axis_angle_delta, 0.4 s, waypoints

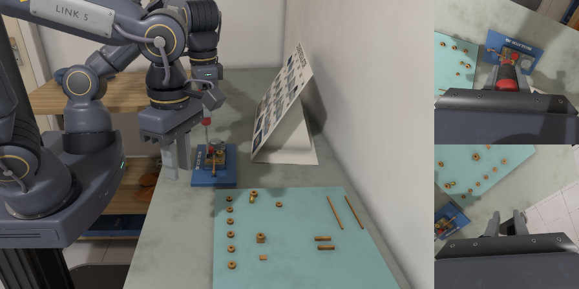R 408 -276 1046, 0 0 -100, -49 -87 0, 26. L 440 16 1036, 0 0 -100, -24 97 0, 29. Base. Camera 498 -761 1350, -4 88 -47, 100 2 -4

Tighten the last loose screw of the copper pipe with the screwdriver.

right position: 0.0 0.0 0.0
left position: -0.2 0.1 0.0; rotation: 0.00 0.00 1.00 54.7; gripper: 0.1
